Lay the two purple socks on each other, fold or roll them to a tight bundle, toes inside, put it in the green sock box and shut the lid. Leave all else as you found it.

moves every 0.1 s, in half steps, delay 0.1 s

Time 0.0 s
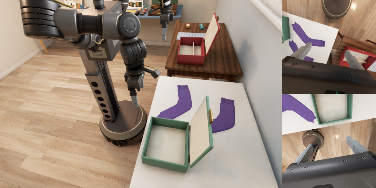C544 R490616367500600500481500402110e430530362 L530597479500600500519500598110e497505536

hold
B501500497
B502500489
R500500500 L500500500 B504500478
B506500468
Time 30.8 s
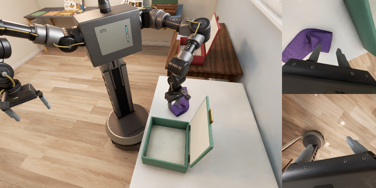C544 R377616350500600500413500451110e334530392 L538680404500600500411500454050e572581445

hold
hold
L504526504500492500500
L509550510500486500500
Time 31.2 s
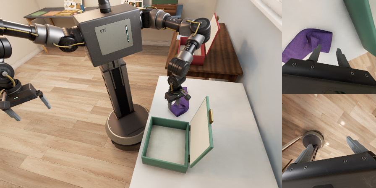C544 R377616350500600500413500451110e334530392 L538681404500600500412500453050e572581445

L509560510500488500500
L508556506500490500500
L503542503
L499522501499500499460
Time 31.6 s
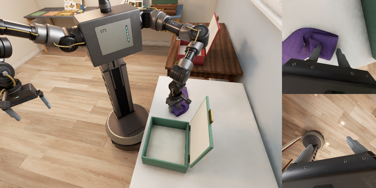C544 R377616350500600500413500451110e334530392 L540693406500600500416500446050e572590446

L499510501499500499460
L500510500500500500460
L500510500500500503460
L499510501500500503490
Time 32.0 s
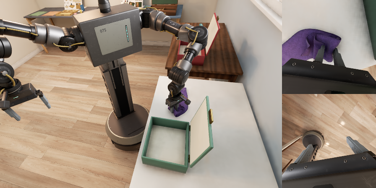C544 R377616351500600500413500451110e334530392 L540694406502600500416502446028e571591445

L497510500500500503493
hold
hold
hold
hold
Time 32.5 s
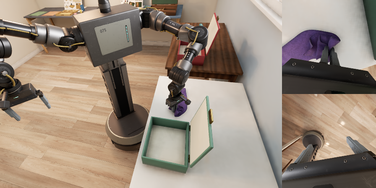C544 R377616351500600500413500451110e334530392 L540694406501600500416501446007e571591446

hold
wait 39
L499506501500498503500
L502484506498486513500
L506460513496472522500
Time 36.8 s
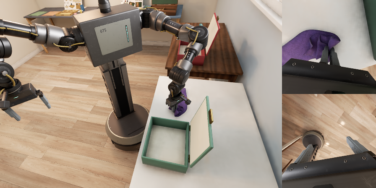C544 R377616350500600500413500451110e334530392 L540693406500600500417500444007e572591446

L514448522494466527500
L521448530493466525500
L526456536492466524500e561484593
L527466540490468522500e556490600
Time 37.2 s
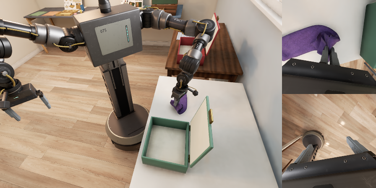C544 R377616350500600500413500451110e334530392 L544683411483598493435483426007e584588460

L530478543487468522500
L531488544487468522500
L534498547486468520500
L533508546485468519500
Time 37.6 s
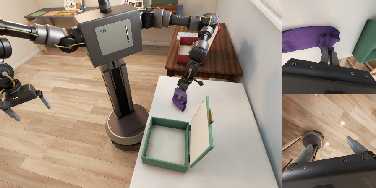C544 R377616350500600500413500451110e334530392 L550678419472594480456469416007e595588483

L530520543482466519500
L527532540481466517500
L522542531485474513500
L517548522491482508518
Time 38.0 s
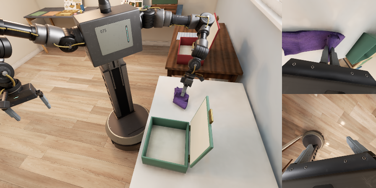C544 R377616350500600500413500451110e334530392 L557682428467586461483454413007e599595508

L508528509494492502500
L504498504500498500523
L508460506509500495500
L512434505516500488512e508450485
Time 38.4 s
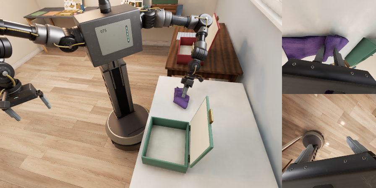C544 R377616350500600500413500451110e334530392 L559688432467583455492450414030e598598514

L500442476534500478500e503444401
L486464443549500467513
L482488425555500459500
L479500431553500461500
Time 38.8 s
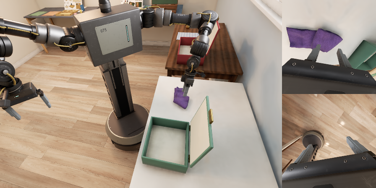C544 R377616351500600500413500451110e334530392 L559676425485597480485478404055e598588494

L485500459533500474500
L495496488513500488500
hold
L503500503
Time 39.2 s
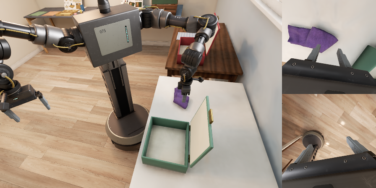C544 R377616350500600500413500451110e334530392 L556676417500600500483500401055e587583464

L499506499
L496522496
L495540497
L496550501
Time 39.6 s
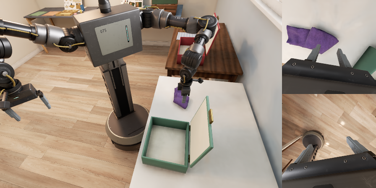C544 R377616350500600500413500451110e334530392 L556680417500600500483500401055e586584463

L497552503497502500500
L496550501
L497548500
L499534499e492514491
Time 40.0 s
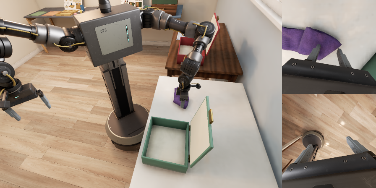C544 R377616351500600500413500451110e334530392 L555690417500600500483500402055e585592462

L497520500500500500490e496506496
L499518501500500500490
L501516501499500501490
L500516497497500503490
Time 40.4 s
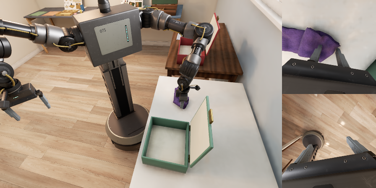C544 R377616351500600500413500451110e334530392 L555693418501600501482501402046e583593460

L500516497497500503490
L500516497496500501490
hold
L500516497496500501490
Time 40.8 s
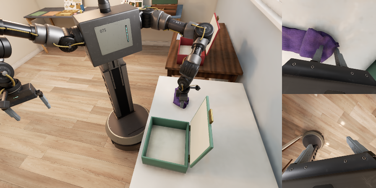C544 R377616351500600500413500451110e334530392 L555693418501600501482501402037e583593460

L500516497496500501490
L499516496496500501490
L500516494496500501490
L502516496497500503490
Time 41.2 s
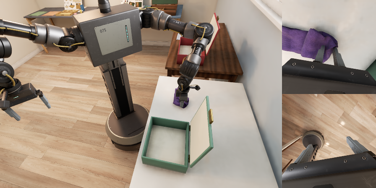C544 R377616351500600500413500451110e334530392 L555693418501600501482501402027e583593461

L500516497497500503490
L500516497496498501490
L500516500499500501494
L501516501499500501494
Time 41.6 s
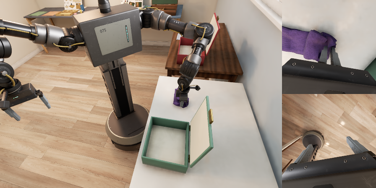C544 R377616351500600500413500451110e334530392 L555693417501600500483500401009e584594461

hold
hold
L501510504499500501500
L501488510490500504500
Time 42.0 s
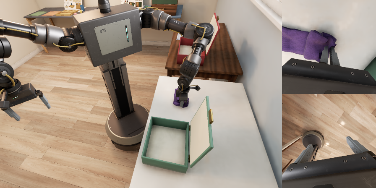C544 R377616351500600500413500451110e334530392 L555693417501600499483499402008e584594461

L503464516480500504500
L504448526476500503500
L504444534476500503500
L503452540474500504500
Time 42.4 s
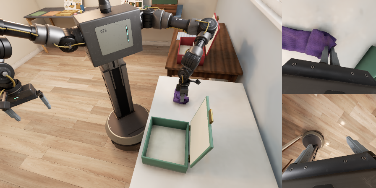C544 R377616350500600500413500451110e334530392 L555686420499599487483487402008e590591472

L506460543476500503500
L507468550477500504500
L507474553477500504500
L508482557479500503500
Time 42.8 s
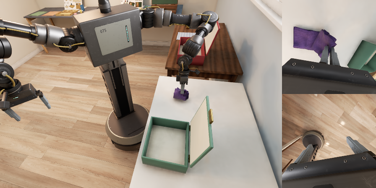C544 R377616350500600500413500451110e334530392 L557676431496594468483467407007e598588493

L508490560479500503500
L505498560477500504500
L506506558477502504500
L507514556476502503500
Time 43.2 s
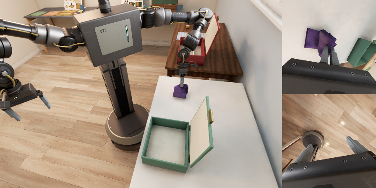C544 R377616350500600500413500451110e334530392 L558674444494588452484452414007e599590520

L505522554474500504500
L506530549474500504500
L509538543476500503500
L506548534483500502500
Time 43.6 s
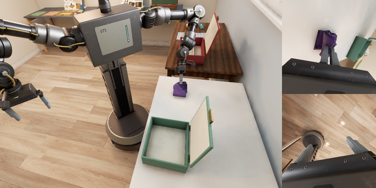C544 R377616351500600500413500451110e334530392 L560680455492578437485437424007e594591544

L504552526489500502518
L502532511
L500500506500498500524
L500468516506488500500
